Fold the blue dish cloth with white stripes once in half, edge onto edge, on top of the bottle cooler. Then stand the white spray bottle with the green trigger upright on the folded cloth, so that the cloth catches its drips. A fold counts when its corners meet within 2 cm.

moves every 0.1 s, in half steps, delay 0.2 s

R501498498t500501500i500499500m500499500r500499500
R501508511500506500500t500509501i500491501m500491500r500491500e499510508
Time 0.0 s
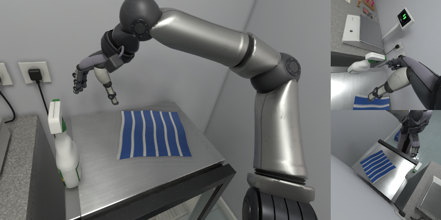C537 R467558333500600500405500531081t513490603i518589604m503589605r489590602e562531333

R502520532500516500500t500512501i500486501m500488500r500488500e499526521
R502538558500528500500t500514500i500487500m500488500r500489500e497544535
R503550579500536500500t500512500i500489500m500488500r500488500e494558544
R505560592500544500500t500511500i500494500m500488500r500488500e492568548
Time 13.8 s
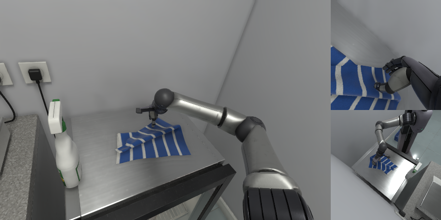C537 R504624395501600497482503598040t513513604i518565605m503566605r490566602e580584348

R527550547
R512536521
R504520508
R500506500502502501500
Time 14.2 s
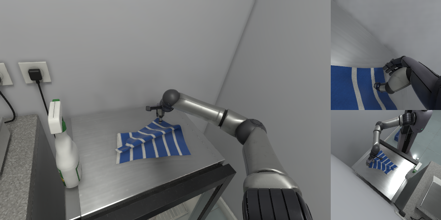C537 R511631409500600499484501599040t513513604i518565605m503566605r490566602e581586348

hold
hold
R501498498
R494488492t500508500i500492500m500491500r500492500
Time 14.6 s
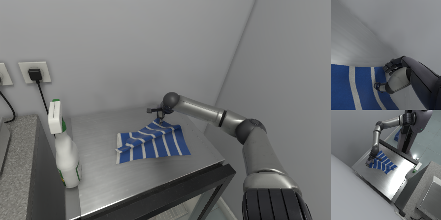C537 R512634410500600499485501599040t513513604i518565605m503566605r490566602e581585348

R483468482t500512500i500488500m500488500r500488500
R463454465500498500500t500511500i500489500m500489499r500489500
R443452443500494500500t501509498i500496499m500497499
R427464427498492499500t500501500i500498500m500497500
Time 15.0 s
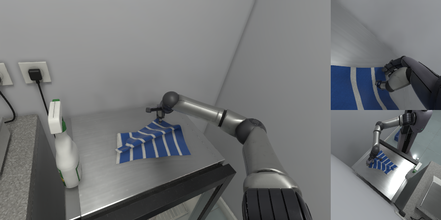C537 R510632409500600500485500599022t513522604i518556605m503557606r490557602e581585348

R417478415498490499500t500506498i500496499m500497499
R410488411496490499500t502520492i499487496m501493497
R408492408496490499500t500501500i500499500m500499500
R407494406496490499500t501510496i500495498m500496499
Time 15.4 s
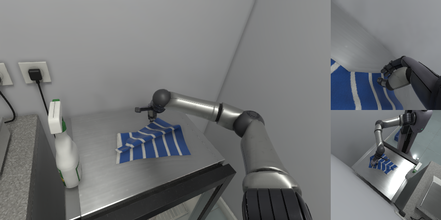C537 R499626398500600499481501598010t513529603i517551604m503552604r490553602e576579349

R409494406496490499500t499490504i501506502m500503502
R412502409496490499500t499491503
R418516416496492499500
R432532431498494499500
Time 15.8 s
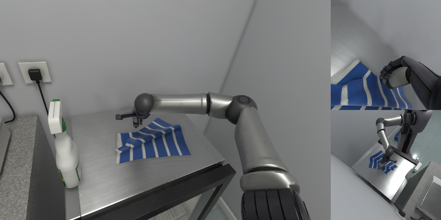C537 R484626383501600497476503597004t513533602i518549604m503551604r490553602e565567350

R453544451
R473540472
R488526485
R496512494
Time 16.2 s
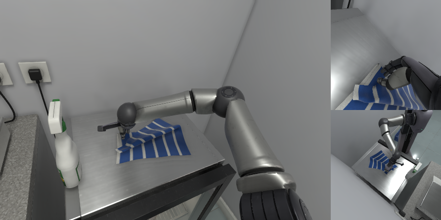C537 R473632372502600496473504596013t513526604i518553605m504553605r490553602e551560348

hold
hold
hold
hold
R501502498
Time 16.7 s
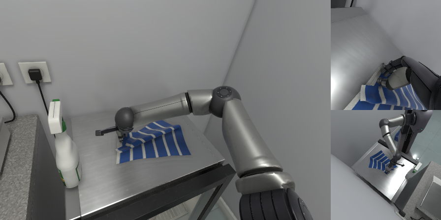C537 R473633372502600496472504596014t513526604i518553605m504553605r490553602e550560348

R501506498
R501512498
R501514498
R501514498
R501514498
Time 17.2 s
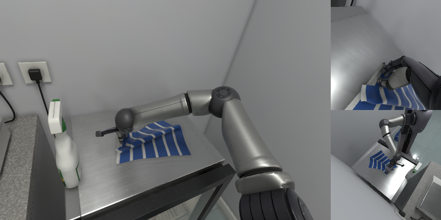C537 R473635372502600496472504596014t513526604i518553605m504553605r490553602e549561348

R501514498
R501514498
R501498498
hold
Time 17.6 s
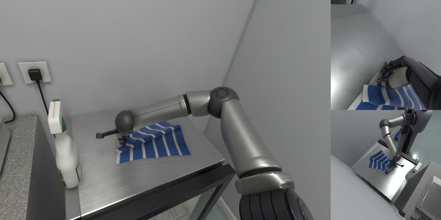C537 R473636372501600497472504596013t513526604i518552605m504552605r490553602e549561348

hold
hold
Ri500501501
hold
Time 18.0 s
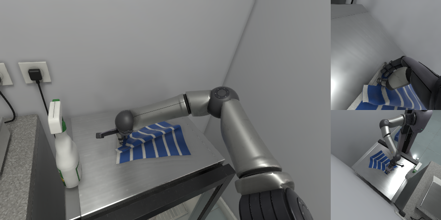C537 R473636372501600496472504596013t513526604i518552605m504552605r490553602e549561348

R501500496t500492500i499509500m500508500r500507500
R502502494t500484500i499520500m500516500r500511500
R503502492t500477500i499531498m500521500r500522500
R503502491t500474500i499538495m500527500r500521501
R503504491t500478499i499533492m500529498r500520500
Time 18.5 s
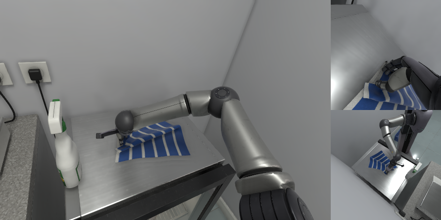C537 R473636371501600496472504596036t513516604i517564606m504564605r490562602e549561348

R503504492i500520492m500526497r500513499
R503504492i501498501m500518496r500510499
R503502492i501489505
R503500491t500499500i501490505m500502500
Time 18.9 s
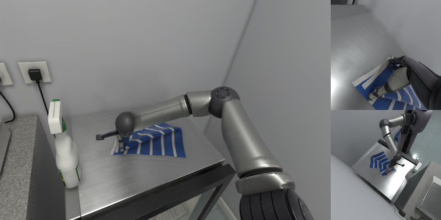C537 R473637370501600497472504596081t513491604i516601598m503597603r489586603e549561348

R504500489i501495502m500498501
R504502489m500491503
R501504490m500490503
R501504490i500497501m500491502
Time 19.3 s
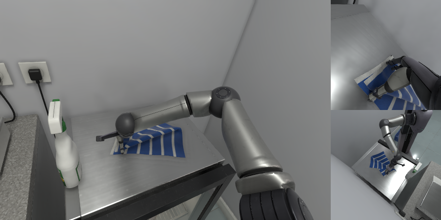C537 R474637369501600497472504596081t513490603i518590604m503600603r489590602e549561348

R502504488m500491502
R504504489m500491502
R504504489m500491502
R503504491m500491502
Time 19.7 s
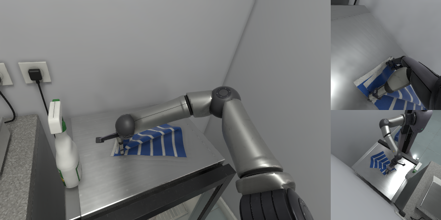C537 R474637368501600497472503596081t513489603i518588604m503594604r489590602e549561348

R503504491
R503504491i500501500m500492502
R504504489
R504504489
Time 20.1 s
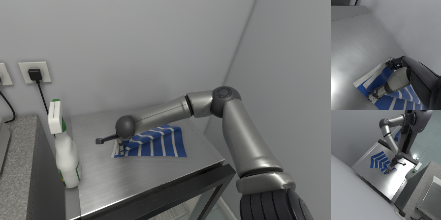C537 R474636367501600497472503596081t513489603i518587605m503590605r489590602e550560348

R504504489
R503504491i500501499
R503504491
R504504489
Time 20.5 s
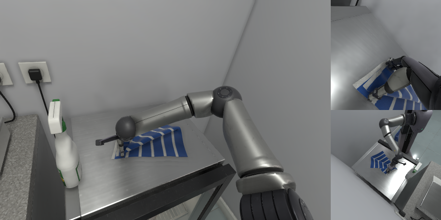C537 R475636365501600498472503596081t513489603i518588604m503589605r489590602e550560348

R504504489
R504504489i500504499
R504504489m500496501
R503504491i501504498
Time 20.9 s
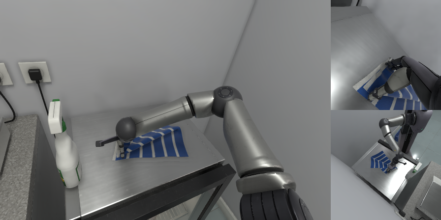C537 R475636364501600497472503596081t513489603i518587605m503588606r489590602e550560348

Ri500501500
Rm500497501
hold
hold
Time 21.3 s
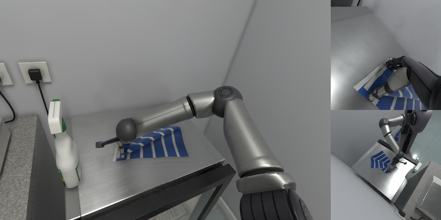C537 R475636363501600497472503596081t513489603i518590604m503588606r489590602e551560348

Ri500499500
Rm500497500
hold
Rm500498500
Rm500498501
hold
Rm500498501
hold
Rm500498501
hold
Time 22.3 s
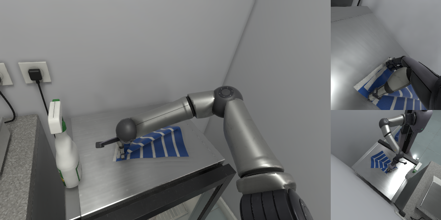C537 R475636363501600497472503596081t513489603i518589604m503589605r489590602e551560348

R501494498500500500500t500505501i500491501m500494500r500495500
R501476496498500499500t500512501i500483501m500488500r500488500
R506454500t500515501i500485501m500488500r500489500
R526442523497498501500t500513500i500487500m500488500r500489500
R549442554500496500500t500512500i500494500m500488500r500489500
R568454582502492501500t500505500i500495500m500490500r500489500
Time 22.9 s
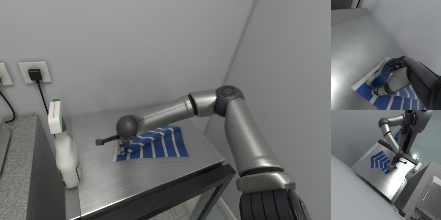C537 R476632363501600497472504596060t513502605i518573605m503577605r490579602e552560348

R579466598502492501500t500505500m500495500r500495500
R581474603502490501500t500509499i500494499r500493500
R581482603502492501500t502527494i500485497m500494498r500494500
R581496603502492501500t500505500i500497500m500497500r500499500e570612487
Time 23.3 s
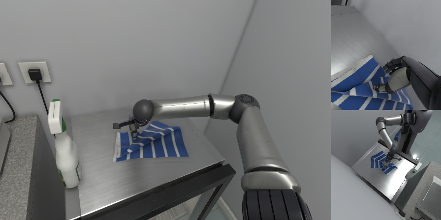C537 R486625376501600497469503595043t513511605i518566605m503567605r490568602e567566350

R582512601504494499500t500492501i500505501m500501500e552592484
R581532599503496499500m500503501
R572546587503496499500
R552556564
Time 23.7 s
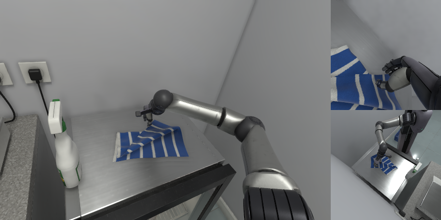C537 R499625393500600498464502593033t513518604i518563605m503565605r490565602e579584348

R532556538i500501500
R515538518
R504520506
hold
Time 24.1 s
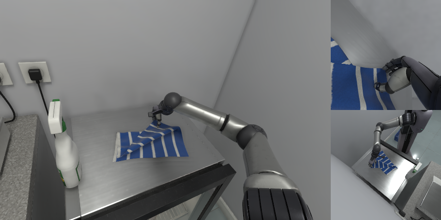C537 R508633403500600498463502593040t513513604i518565605m503566605r490566602e583590346

hold
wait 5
R497498497502500501500
R494500500
R493504502504500501500
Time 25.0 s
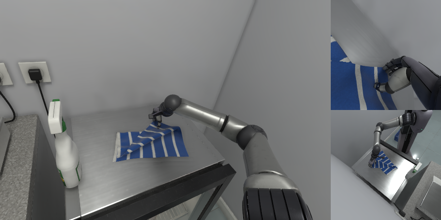C537 R508635404500600498463502593040t513513604i518565605m503566605r490566602e583590346

R495508503
R497510501
R498512499
R499514497
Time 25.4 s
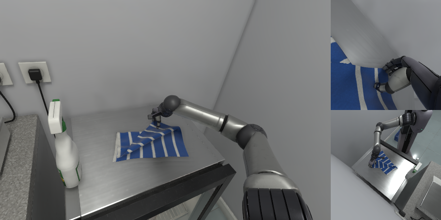C537 R507635404500600500463500593040t513513604i518565605m503566605r490566602e583590346

R499514497
R499498497
hold
R500498500
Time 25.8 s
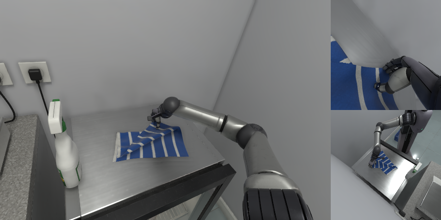C537 R507637404500600501463499593040t513513604i518565605m503566605r490566602e583589346

hold
hold
hold
hold
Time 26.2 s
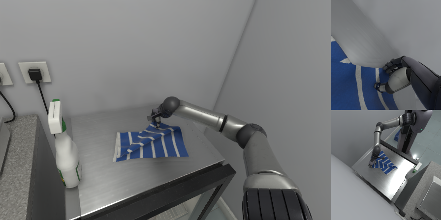C537 R507637404500600500463500593040t513513604i518566605m504566605r490566602e583589346

R501500498t500505500i500495500m500495500r500495500
R502502494
R503502492m500495500r500494500
R503504491t500504500i500496500m500495500r500494500
R503504491i500496500m500495500r500494500
R503504491t500503500i500496500m500495500r500494500
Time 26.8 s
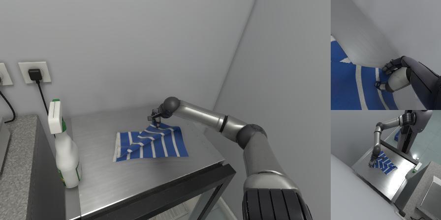C537 R507637404500600500463500593031t513517604i518561605m504561605r490560602e583590346

R503504492t500503500i500496500m500496500r500494500
R503506492t500503500i500496500m500496500r500494500
R503506491t500503500i500496500m500496500r500494500
R503504491t500503500i500496500m500496500r500494500
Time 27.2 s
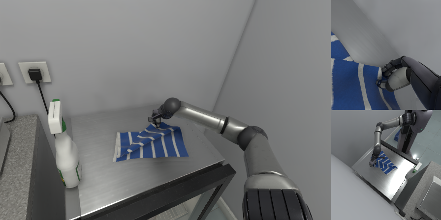C537 R508637403499600500463500593021t513522604i518556605m504555605r490553603e584591346

R503506491t500503500i500496500m500496500r500494500
R503506491t500503500i500496500m500496500r500494499
R503506491t500503500i500496500m500496500r500494499
R503504491t500503500i500496500m500496500r500495500
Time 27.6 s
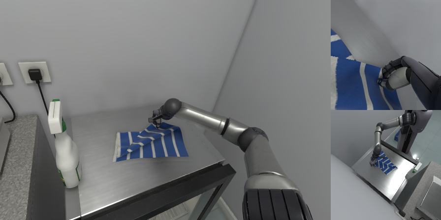C537 R508637402499600500463499593012t513526604i518552605m504550605r489545603e585592345

R503504491t500503501i500497501m500496501
R503506491t500503501i500497501m500496501r500498500
R503506491t500504500i500495500m500495500
Rt500506500i500493499m500494500
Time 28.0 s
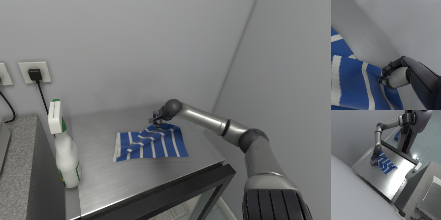C537 R508637401499600500463499593004t513530604i517547605m504545605r489539602e585593345

Rt500506500i500493499
Rm500499500
Rt501517494i499489496m500494497
Rt504533483i497480490m501489494
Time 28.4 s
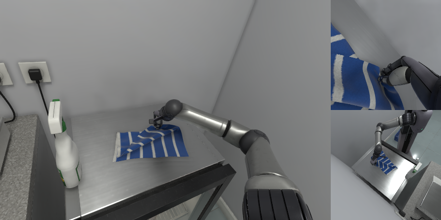C537 R509636400499600501463499593000t513532606i518544606m503540606r489538602e586594344

Rt507544470i496473484m502485491
Rt507544469
R498498499t507543470i495473484
R499484496
R499464489499498497500
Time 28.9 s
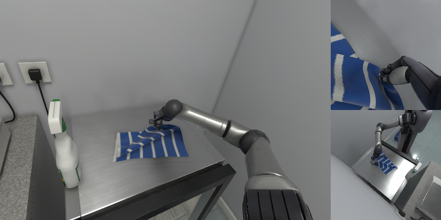C537 R509637400500600500463500593000t513534605i518543606m503539606r489538602e586594344

R504444470495488496500t507543470
R513432448492476493500
R527438427488466492500
R541454415487460489500
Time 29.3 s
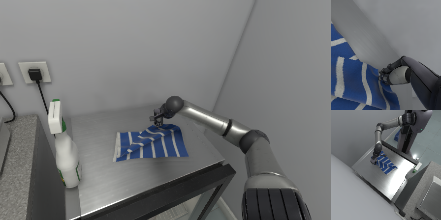C537 R509631397501600499460502592000t513534605i519543606m503539606r489538602e586594344

R551474410485456489500
R560492408485456489500
R564516416485458489500e546552452
R565540427487462489500e546552446
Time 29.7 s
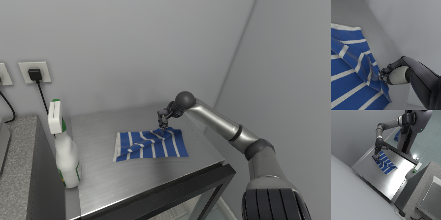C537 R516624384507599492442510581000t513534605i519543606m503539606r489538602e591599340

R554554446490472492500e538546449
R539558467494482494500
R521546482
hold
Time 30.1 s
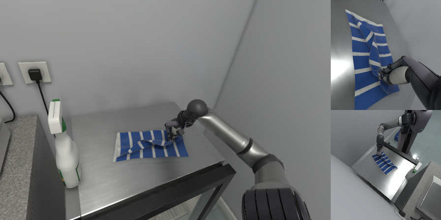C537 R526630373514598488428518567000t513535605i519543606m503539606r489538602e599607332

R501510496498498499500
R501502498
hold
hold
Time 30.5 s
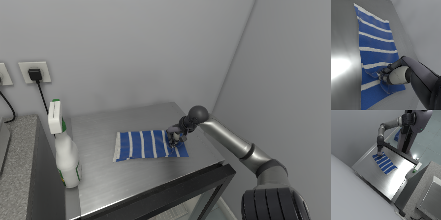C537 R528635372515598487426520565000t513535605i519543606m503539606r489538602e601609329

Rt506540473i495474485m502488492r500501500
R501500498t503524487i497488494m501499497r499508501
R501500496t501497498i499509500m500513501r498521502
R504498495t501482500i500517500m500520500r499518500
R515494488t501479500i503517499m500518500r501511499
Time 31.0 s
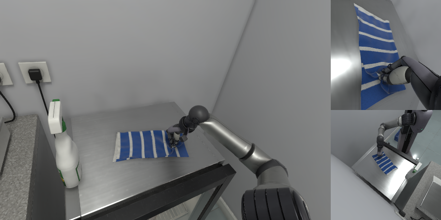C537 R528635372515598487426520564000t512535605i517544606m503540605r489540602e601609329

R526492479t500484500i501512499m500512499r502507499
R537492470t500494500i500504499m500505500
R545494467e529520457
R547496465t500501500
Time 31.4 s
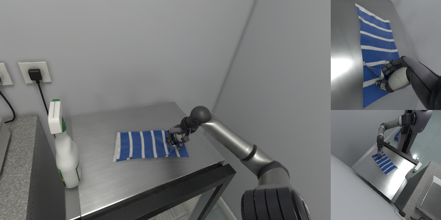C537 R530634370515598487426520565031t513517604i518562605m503560605r489559603e603610327

R547500465e537508453
R547500465e545492454
R547500465e549478453
R547498465e552470452
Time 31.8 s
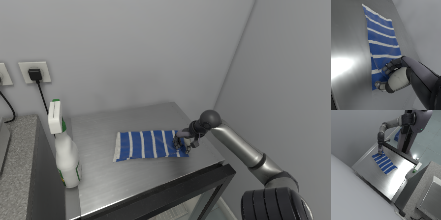C537 R537634365515598487426520565033t513517604i517562605m503562605r490562603e608613320

R545492467e548462457
R532466473e541458473
R515440480500496500500
R477438486501484503500
